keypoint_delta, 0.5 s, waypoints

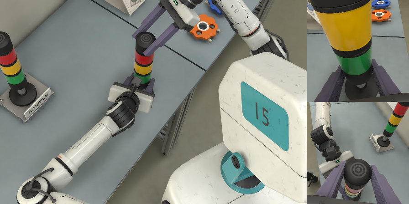R 42 944 670, -61 71 -35, -49 0 87, 54. L 51 1167 682, 26 57 78, 95 0 -31, 55. Base. Camera 1249, 7 89 46, 100 -7 0

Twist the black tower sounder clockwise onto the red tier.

R502506497488500516504500500 L500500500488499503510499496 B500500500
